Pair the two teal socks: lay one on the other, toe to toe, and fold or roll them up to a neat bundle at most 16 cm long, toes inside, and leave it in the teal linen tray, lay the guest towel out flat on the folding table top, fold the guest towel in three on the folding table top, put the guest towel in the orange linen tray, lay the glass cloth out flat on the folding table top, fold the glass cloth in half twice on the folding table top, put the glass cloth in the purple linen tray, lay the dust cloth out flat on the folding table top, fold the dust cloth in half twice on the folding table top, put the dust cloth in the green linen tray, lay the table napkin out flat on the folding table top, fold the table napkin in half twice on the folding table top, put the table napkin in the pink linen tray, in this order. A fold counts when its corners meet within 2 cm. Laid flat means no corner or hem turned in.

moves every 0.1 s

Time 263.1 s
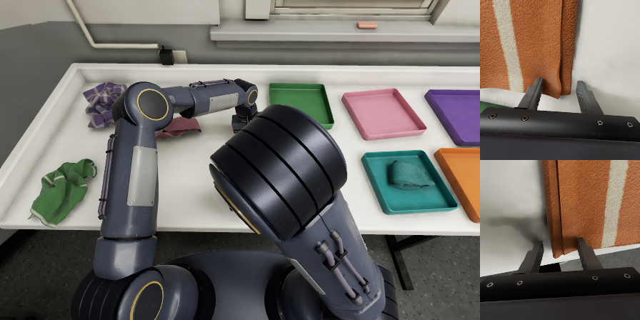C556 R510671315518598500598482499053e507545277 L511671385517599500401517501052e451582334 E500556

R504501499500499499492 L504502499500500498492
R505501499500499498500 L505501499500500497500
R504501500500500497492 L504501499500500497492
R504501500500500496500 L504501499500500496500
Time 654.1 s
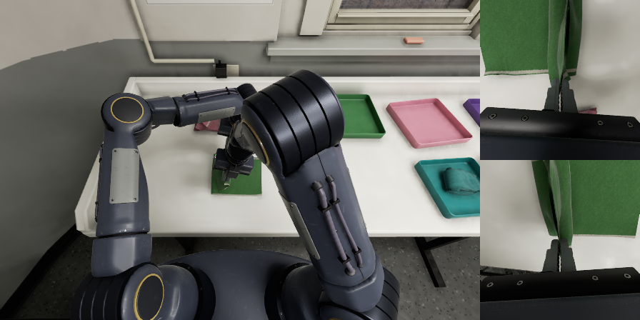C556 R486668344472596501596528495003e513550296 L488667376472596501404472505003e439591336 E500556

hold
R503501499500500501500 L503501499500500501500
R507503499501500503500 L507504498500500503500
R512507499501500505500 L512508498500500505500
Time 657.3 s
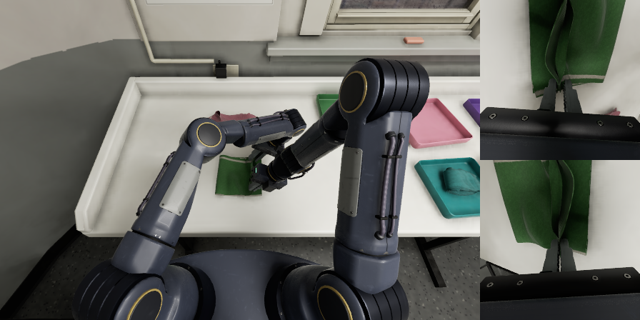C556 R509683343451587504587549497010e551559319 L510684374451587499413451505018e476608335 E500556

R498497499500500490532 L497497499500499489524
R499499499500500489500 L499498499500500488500
R500500499499500488514 L500499499500500488510
R500500498499500488500 L500500499499500488500
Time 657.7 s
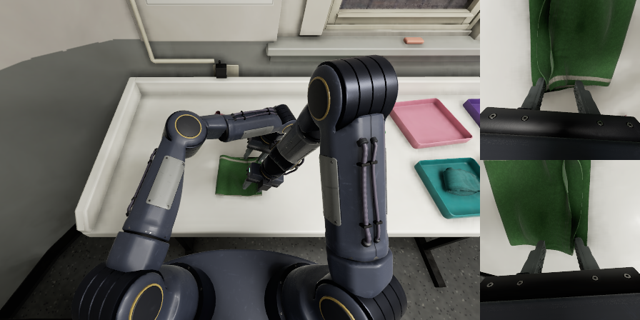C556 R509683343466594503594534497045e537555314 L510684374466594499406466505045e466605338 E500556

R500500499499500488510 L500499499499499488510
R501500499500501488500 L501499499500499489500
R502500499500501488510 L502499499500500488510
R503500498499500488500 L503500499500500488500
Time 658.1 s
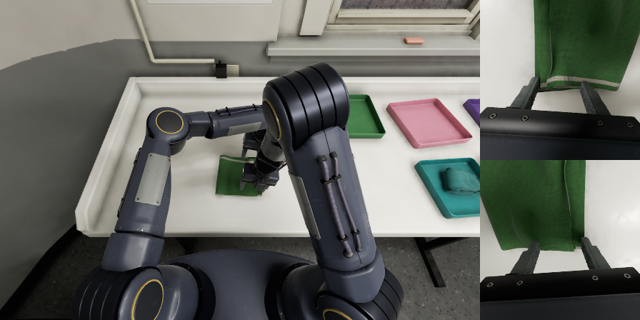C556 R509684343482598502598518496066e520555308 L511684374482598498402482505065e456604339 E500556

R504500499499500488504 L503500500500500488504
R503500499500500491500 L504500500500500491500
R503500499500500494500 L503500499500500494500
R502500499500500496500 L502500499500500497500
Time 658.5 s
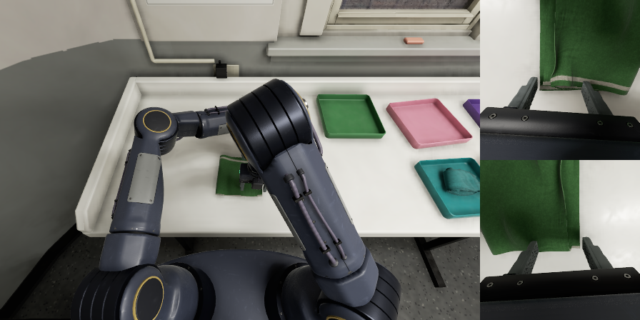C556 R511684343494600502600506496070e508557302 L512684374493600499400494504070e449604339 E500556

hold
R500499499
hold
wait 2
R500502499 L500501499e499506501
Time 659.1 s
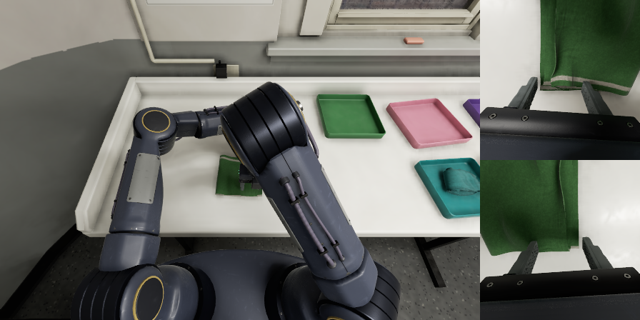C556 R511684343495600502600505496070e507558301 L512684374494600498400494504070e449604339 E500556

R500504499 L500504499
R499506499 L499506499
R499506499 L500506499
R500506499 L500506499
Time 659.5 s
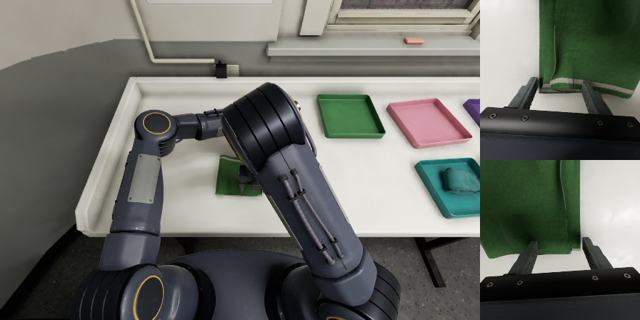C556 R511686343495600502600505496070e507559303 L512687374494600498400494504070e449607340 E500556

R502505499 L501505499
R503503499 L503503499
R505502498 L505502499
R506501499 L507501499
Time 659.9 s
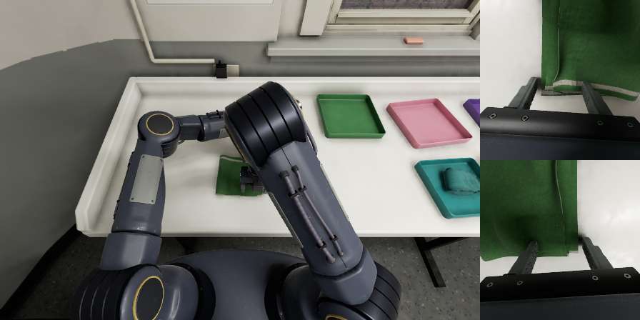C556 R512688342495600502600505496070e507560304 L513688374494600498400494504070e450608340 E500556

R506500499 L507500499
R505499499 L507499499
R504499499 L507499499
R503499499 L506499499
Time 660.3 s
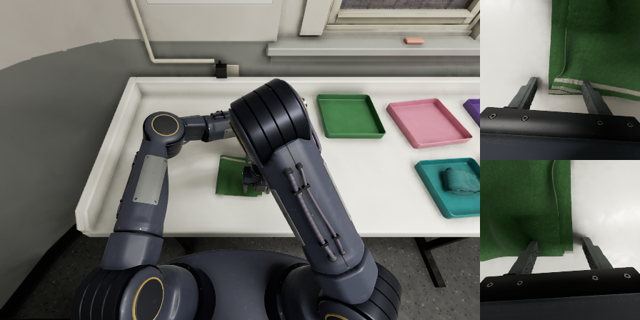C556 R514688342495600502600505496070e509560305 L516688374494600498400494505070e453608340 E500556

R502499499 L505499499
hold
hold
hold
L502499499500500499500
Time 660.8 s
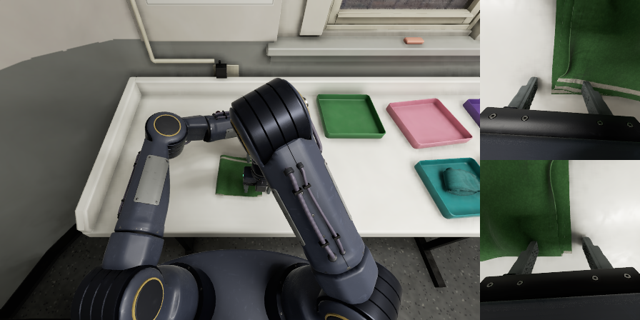C556 R514688342495600502600505496070e509560305 L517688374494600498400494504070e454608340 E500556

L505498500500500498500
L508498500500500497500
L510498500500500496500
L510499500500500497500
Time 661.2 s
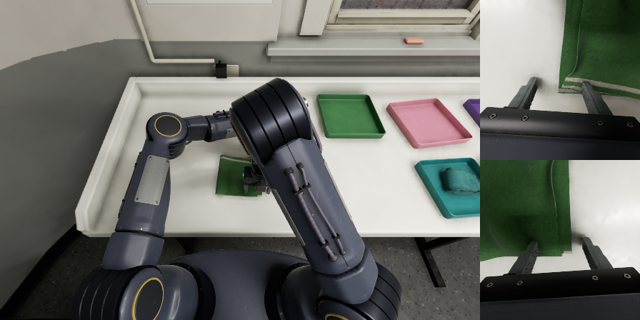C556 R514688342495600502600505496070e509560305 L521688375498600498400499504070e454609340 E500556

L510499500500500498500
L511499500
L510499499500500499500
L508499499
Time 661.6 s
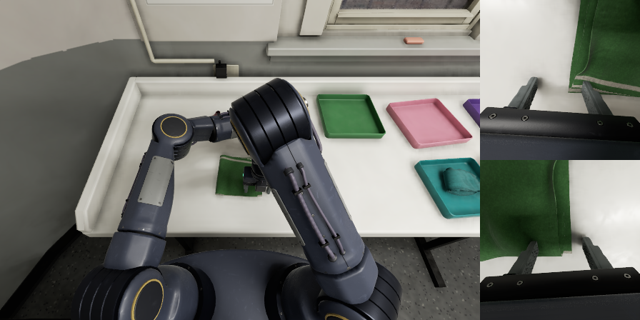C556 R514688342495600502600505496070e509560305 L525688375500600498400500505070e458609339 E500556

L506499499
hold
hold
hold
L500500499
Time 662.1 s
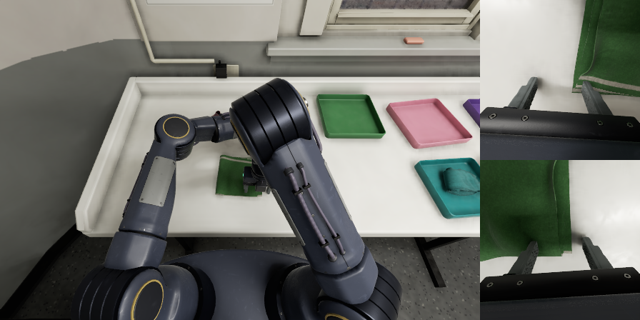C556 R514688342495600502600505496070e509560305 L526688375500600498400500505070e459610339 E500556

L500502499
L500504499
L500505499
L500505499
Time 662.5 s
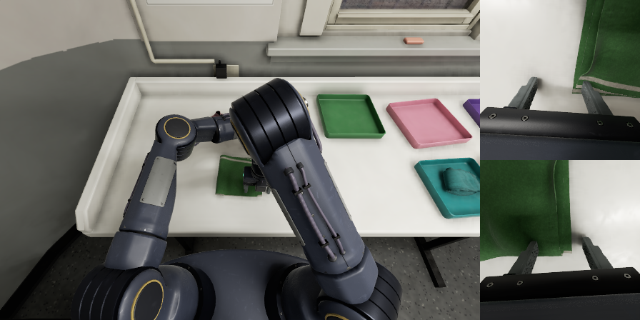C556 R514688342495600502600505496070e509560306 L526688375500600498400500504070e459610339 E500556

R501500500
hold
L500504499
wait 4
R500500499 L500503499
hold
L500504499
R501500499
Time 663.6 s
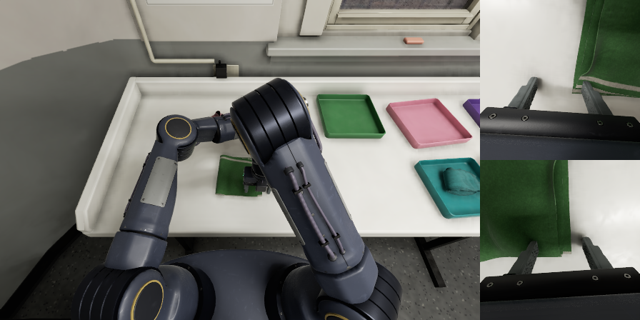C556 R514688343495600502600505496070e509560306 L526688375499600498400499504070e460610339 E500556

R502500499
R503500499
R504499499
R505499499e502501501
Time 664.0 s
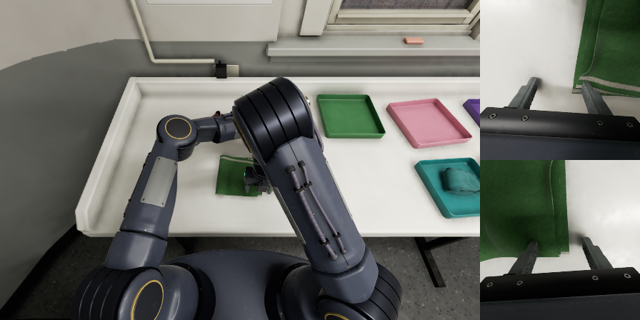C556 R515688343495600502600505496070e510560307 L526688375499600498400499504070e460610339 E500556

R505499499e502501501
R504500499e502501502
Re502500502
hold
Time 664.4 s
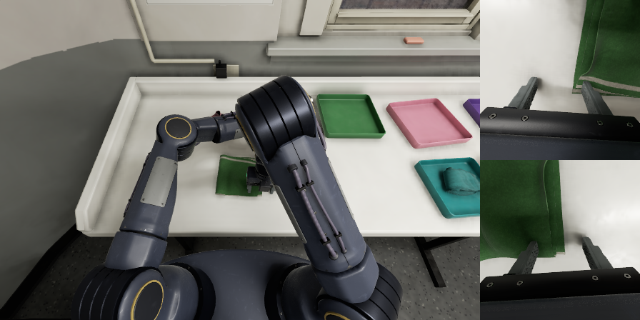C556 R517688343495600502600505496070e511560307 L526688375499600498400499504070e460610339 E500556

hold
R500497500500500501495 L500503499
R500495499500500501492 L500502499
R499494498
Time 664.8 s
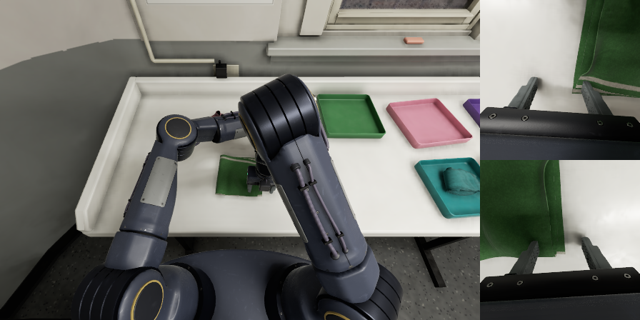C556 R517687343494600502600506496062e512559307 L526688375499600498400499504070e460610339 E500556

R498494498500500500492 L500501499
R497495498500501501500 L500500499
R496497498501501501492 L500499499
R495499497 L500498499
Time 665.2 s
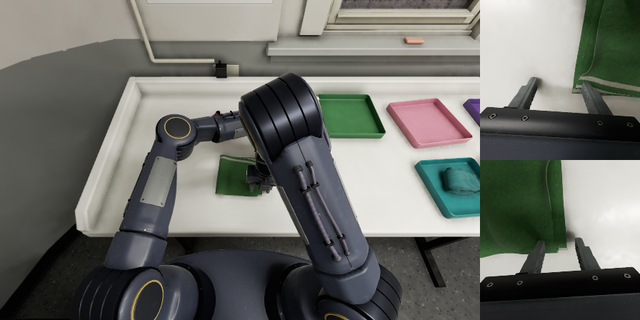C556 R516685342493600502600507495047e512557305 L526688375499600498400499504070e460610339 E500556

R494501496500500500492 L500498499
R496503496 L500498499
R498504498500500500492 L500498499
R500503499
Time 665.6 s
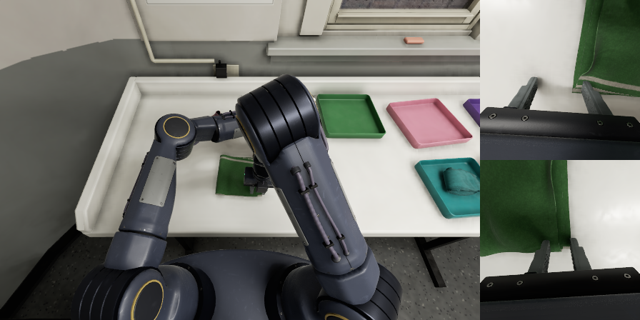C556 R514687341493600502600507495030e511558305 L526687375500600498400500505070e459609339 E500556

R500503499500500500496
hold
hold
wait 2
R500500499
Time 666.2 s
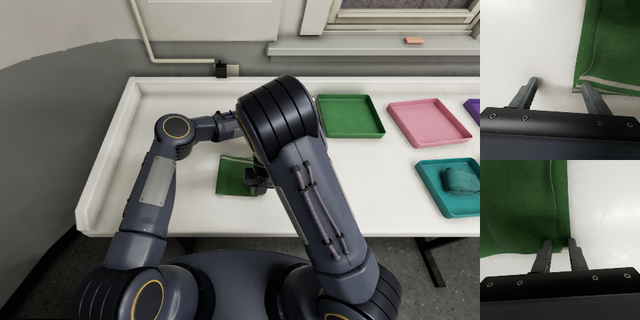C556 R514687341493600502600507495026e511558306 L526687375500600498400500505070e459609339 E500556

R500501499
R500502499
L500499499
R500501499
R500501499
hold
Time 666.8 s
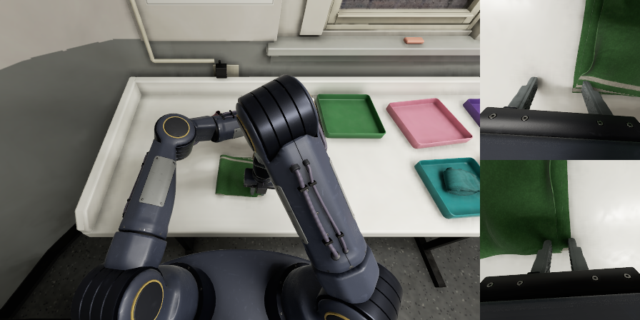C556 R514688341493600502600507495026e511559306 L526687375500600498400500505070e459609339 E500556

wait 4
R501501499500500501497
hold
R502500499500499501494
R502501499501499501500
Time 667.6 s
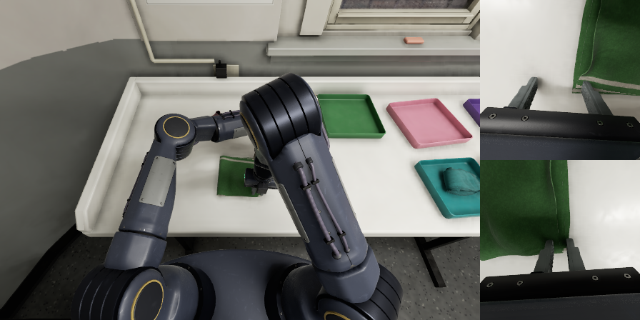C556 R514688341492600502600508495020e513559307 L526687375500600498400500505070e459609339 E500556

R503501499501500501497
R503500499500500501500
R502501499500500501497
R502501499500500502500
